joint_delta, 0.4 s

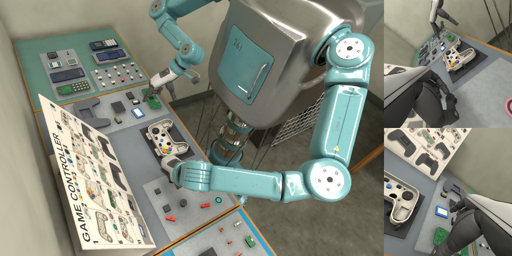R joints 41 42 -83 133 5 -102 100, 329 -161 68, 0 1 -100, 95 -31 0, 72, tips 15 -12 123, 15 105 124, 6 44 74. L joints 50 41 -67 85 89 -56 -56, 445 152 40, 0 0 -100, -9 100 0, 7, tips 17 -30 107, 18 -62 108, 6 -43 70. Torso joints 409. Base. Camera 687 462 756, -44 -49 -76, -84 52 15

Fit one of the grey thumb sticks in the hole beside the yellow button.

Rt500500500i500500500m500500500 L505506502513500493511497t500499499i500502499m500500501 B500500500
